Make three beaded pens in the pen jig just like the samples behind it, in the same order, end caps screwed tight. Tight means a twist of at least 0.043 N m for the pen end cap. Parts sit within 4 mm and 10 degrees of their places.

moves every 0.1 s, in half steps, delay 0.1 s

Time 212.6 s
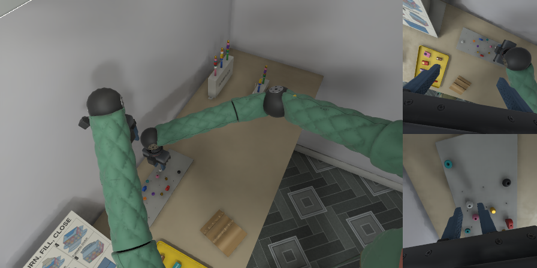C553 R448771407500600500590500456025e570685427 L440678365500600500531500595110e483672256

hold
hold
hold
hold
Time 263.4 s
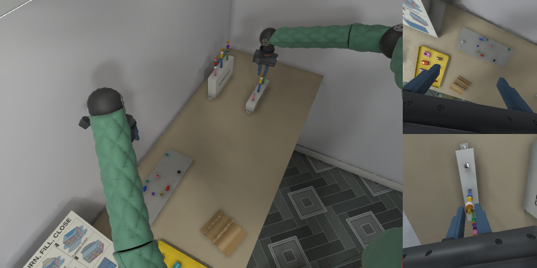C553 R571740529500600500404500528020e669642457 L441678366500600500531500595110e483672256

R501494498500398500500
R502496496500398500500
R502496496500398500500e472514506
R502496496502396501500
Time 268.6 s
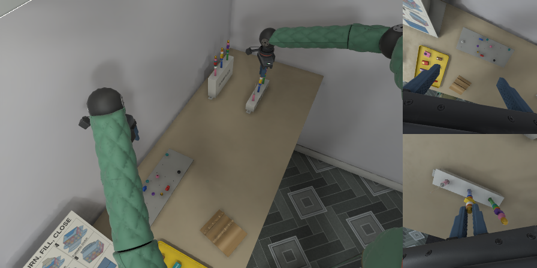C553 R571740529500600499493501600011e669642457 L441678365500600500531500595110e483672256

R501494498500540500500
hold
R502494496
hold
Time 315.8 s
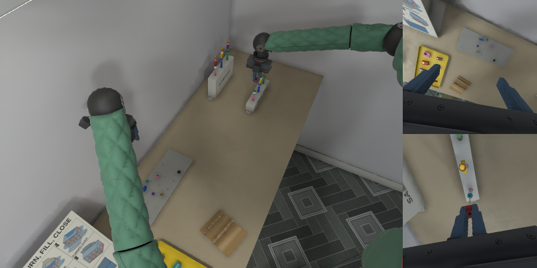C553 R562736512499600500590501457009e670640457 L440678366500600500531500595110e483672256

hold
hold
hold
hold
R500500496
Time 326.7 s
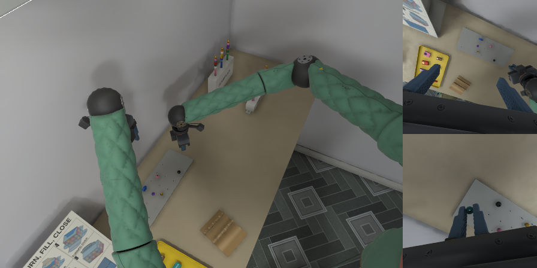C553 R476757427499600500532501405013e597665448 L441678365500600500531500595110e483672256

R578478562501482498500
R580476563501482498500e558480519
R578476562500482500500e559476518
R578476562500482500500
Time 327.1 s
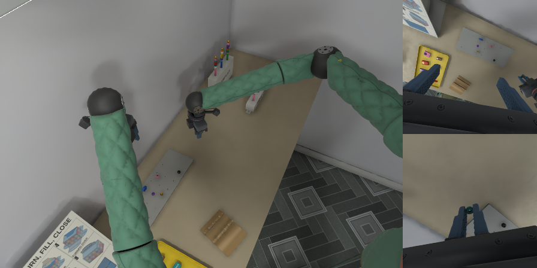C553 R493753442500600501544501410013e615660454 L441678366500600500531500595110e483672256

R578476562500482500500
R579478560500482500500
R580478563501482498500
R578476562501482498500
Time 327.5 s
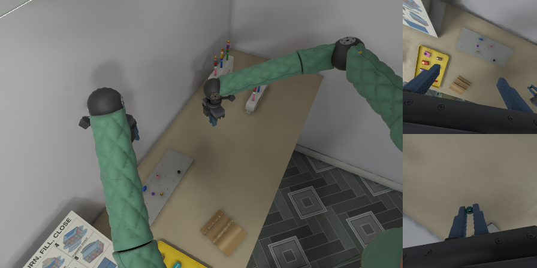C553 R510748456499600500557501418013e632654458 L441678366500600500531500595110e483672256

R576476561500482500500
R577476564500482500500
R577474564500484500500
R578474562500484500500
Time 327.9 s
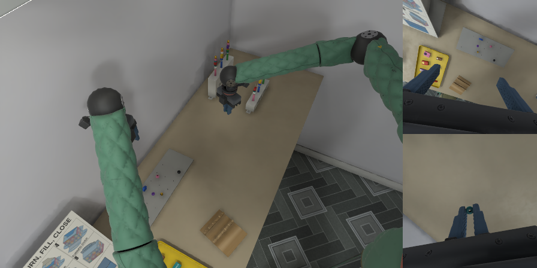C553 R527744470499600500568501426013e648649459 L441678366500600500531500595110e483672256

R580476563501482498500
R579476560501482498500
R579474560500482500500
R578474562500482500500
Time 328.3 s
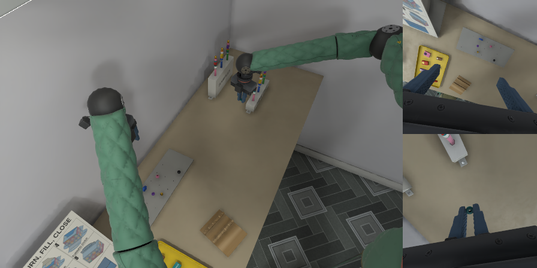C553 R544739485500600500577500436013e663643458 L441678366500600500531500595110e483672256

R574476565500482500500
R559484572502482501500
R542490579502482501500
R519494567501484498500
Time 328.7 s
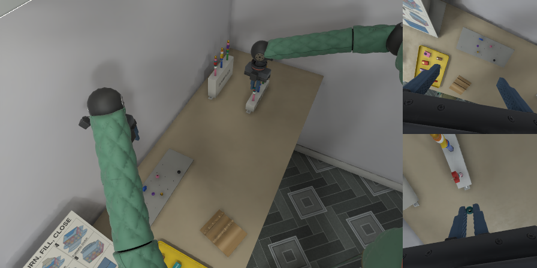C553 R560735500499600500585501447013e673639456 L441678365500600500531500595110e483672256

R503498549501490498500
R497498523
R500496504502498501500
hold
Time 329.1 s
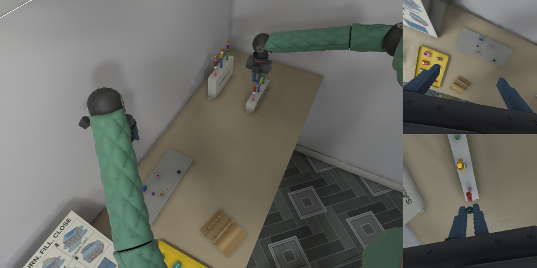C553 R561736511500600500589500454013e670640457 L440678366500600500531500595110e483672256

hold
hold
R501498498
hold
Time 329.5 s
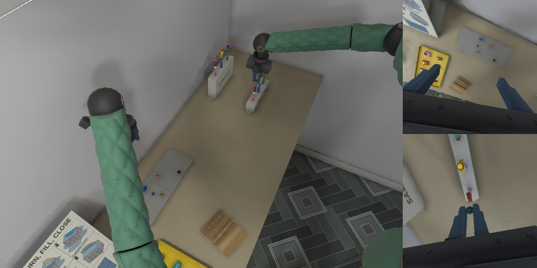C553 R562735511500600501589501455013e671640456 L441678365500600500531500595110e483672256

hold
R507506504
R511514508
R508510506
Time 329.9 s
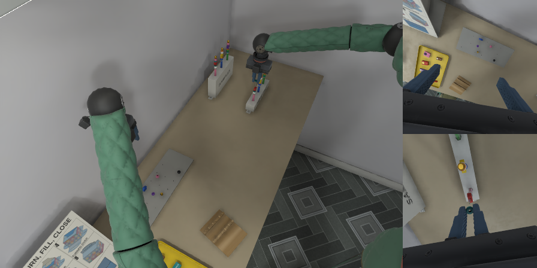C553 R562737512500600500589500455013e671640457 L440678366500600500531500595110e483672256

R504502502
hold
hold
hold
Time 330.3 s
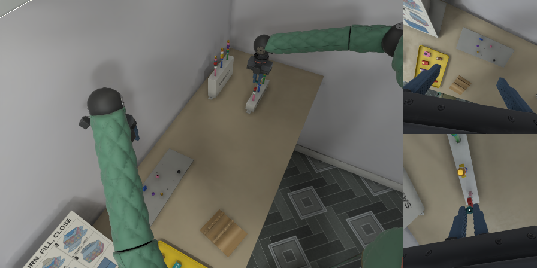C553 R563739513500600500589500455013e670640457 L441678366500600500531500595110e483672256

hold
R500498496
R499502493
R499504493
R498504495
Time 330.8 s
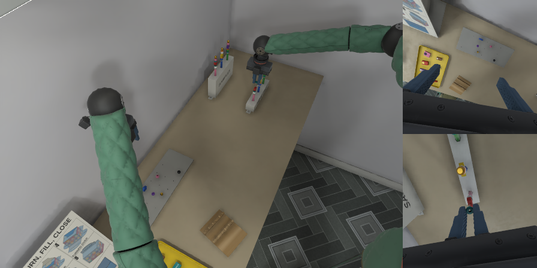C553 R562740513500600500589501455013e670641457 L441678365500600500531500595110e483672256

R500504496
R502504496
R502510496
R502518496e469510506
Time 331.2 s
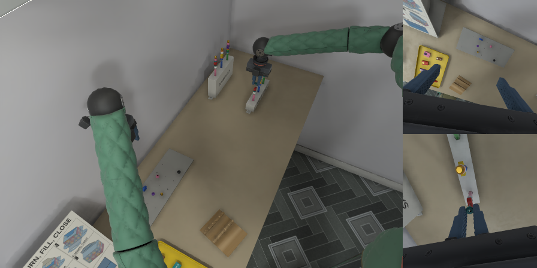C553 R562741512500600500589501455013e669641457 L441678366500600500531500595110e483672256

R502520496
R501514498
R504510497
hold
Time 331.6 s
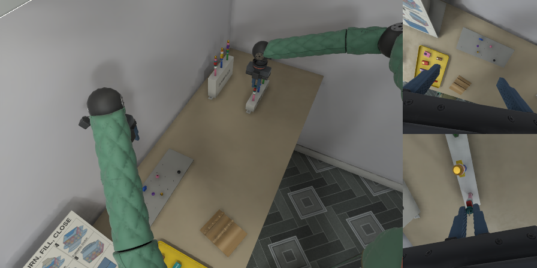C553 R562746512500600500589500455013e668641457 L440678366500600500531500595110e483672256

hold
hold
R502496496500500500515
R502496496500500500510
hold
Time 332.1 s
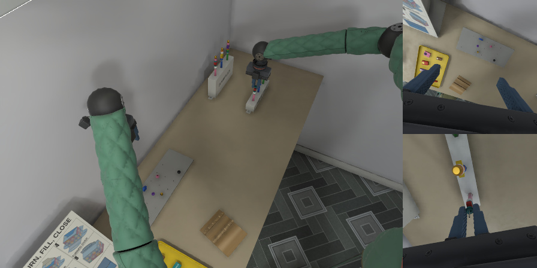C553 R562746512500600500589500455014e668642457 L441678365500600500531500595110e483672256

hold
R501492498
R499478497
R501460494
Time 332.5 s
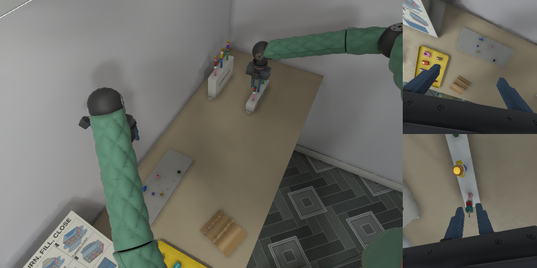C553 R562746512500600500589500455023e668642457 L441678366500600500531500595110e483672256

R509442480
R510436460
R496462435
R474498416
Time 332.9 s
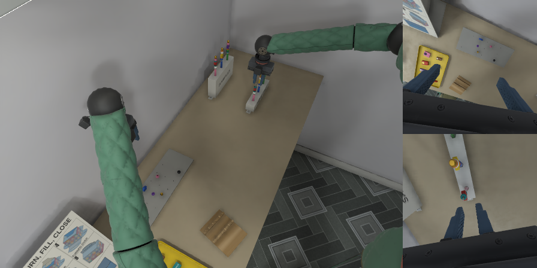C553 R563735507499600501589501455023e673638456 L441678365500600500531500595110e483672256

R450516415
R430520422
R422520429
R422520429
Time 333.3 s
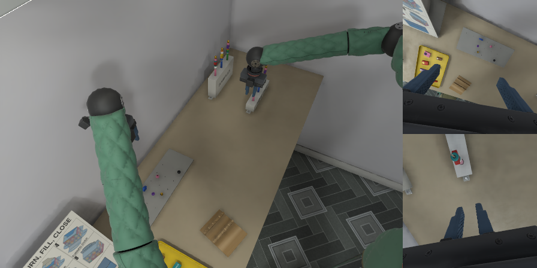C553 R551739489500600501589501455023e669640457 L440678365500600500531500595110e483672256

R423518427
R424516430e412530508
R422516429
R420516428
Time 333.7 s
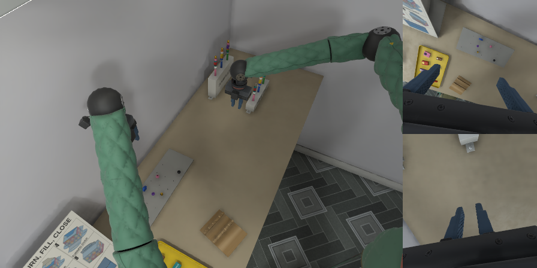C553 R533744474500600500589500455023e655646459 L441678366500600500531500595110e483672256

R422520429
R423518432
R420518428
R424516430500500500504
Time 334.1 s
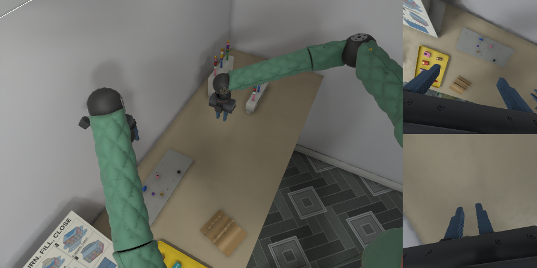C553 R516749459500600500589500455023e639652459 L440678366500600500531500595110e483672256

R422516429e404530485
R422516429e401530481
R421516431501500503497e401534477
R422518429e401536472
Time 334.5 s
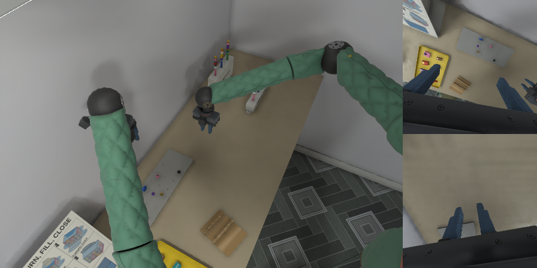C553 R498753444500600500589500455027e621658456 L440678365500600500531500595110e483672256

R424518430500500500500e402536468
R424518430e397536463
R422518429e397536459
R422518429e402534455
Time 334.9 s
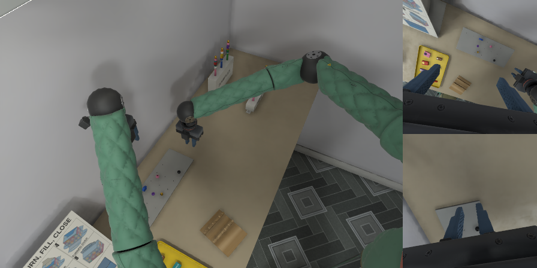C553 R480758429500600500589500455024e603664451 L440678365500600500531500595110e483672256

R422518429e400534449
R422516429502500501504e400532445
R420518428e403534439
R423520432e403534435
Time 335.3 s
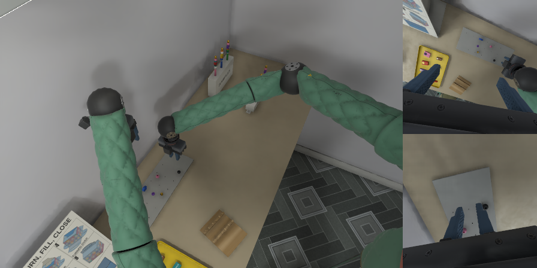C553 R463763414500600500589500455025e584669442 L440678365500600500531500595110e483672256

R427522434499500502497e411536432
R434522437e414532432
R455524456
R476522476502500501500
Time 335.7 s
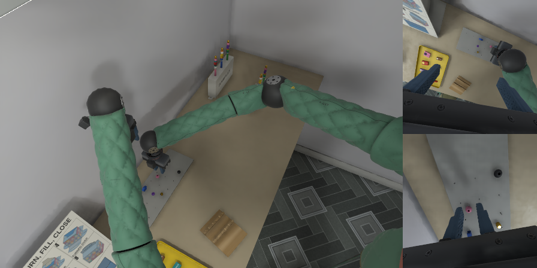C553 R447769400500600500589500455025e567674430 L440678365500600500531500595110e483672256

R492512489
hold
hold
hold
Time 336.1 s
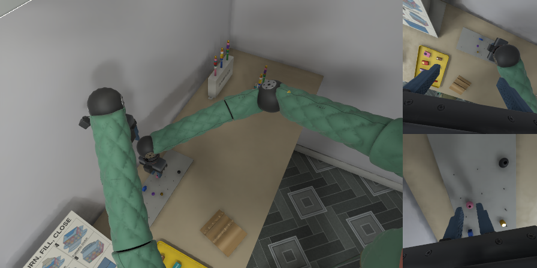C553 R445772399500600500589500455025e564676426 L441678366500600500531500595110e483672256

R501508498
R501518498
R502522496
R502518496
